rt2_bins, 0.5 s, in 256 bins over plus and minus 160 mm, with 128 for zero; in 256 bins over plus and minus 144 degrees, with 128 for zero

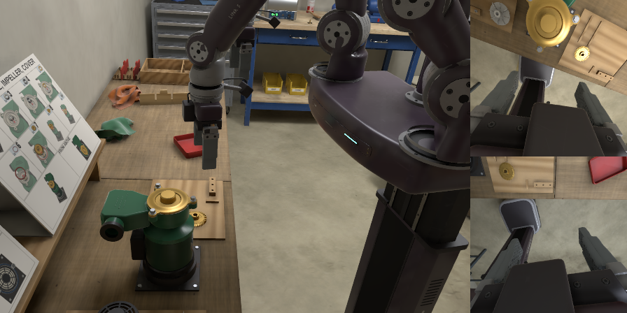R 256 -377 390, 0 0 -100, 0 -100 0, 94. L 407 -75 310, 0 1 -100, 0 -100 -1, 94. Base. Camera 552 652 732, -24 -83 -50, -97 25 6

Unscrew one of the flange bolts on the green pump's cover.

0 128 128 128 128 128 128 0 129 129 128 128 128 128 0 133 86 127
